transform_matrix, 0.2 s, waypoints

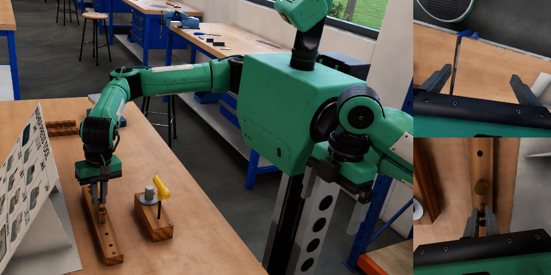R 634 -67 950, 0 0 -100, 100 5 0, 12. L 333 418 1172, 0 0 -100, 0 100 0, 110. Base. Camera 893 802 1592, -50 -75 -43, -85 51 11
right matrix: -0.048 0.999 -0.003 0.634 0.999 0.048 -0.002 -0.067 -0.001 -0.003 -1.000 0.950; gripper: 0.012
left matrix: -1.000 0.000 -0.002 0.333 0.000 1.000 0.000 0.418 0.002 0.000 -1.000 1.172; gripper: 0.110
base: 0.000 0.000 0.000

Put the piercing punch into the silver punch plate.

right matrix: -0.048 0.999 -0.002 0.634 0.999 0.048 -0.001 -0.067 -0.001 -0.002 -1.000 0.967; gripper: 0.000
